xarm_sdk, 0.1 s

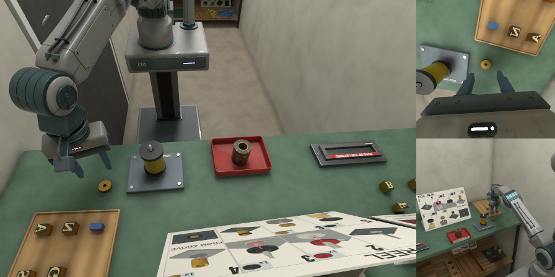R 730 -131 95, 0 0 -100, 26 -97 0, 52. Camera 1046 76 562, -63 12 -77, 13 99 4
arm.set_servo_cartesian([729.9, -131.3, 94.7, -179.9, 0.2, 15.2])
arm.set_gripper_position(400)

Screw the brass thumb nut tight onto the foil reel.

arm.set_servo_cartesian([730.5, -131.0, 85.3, -180.0, 0.0, 15.1])
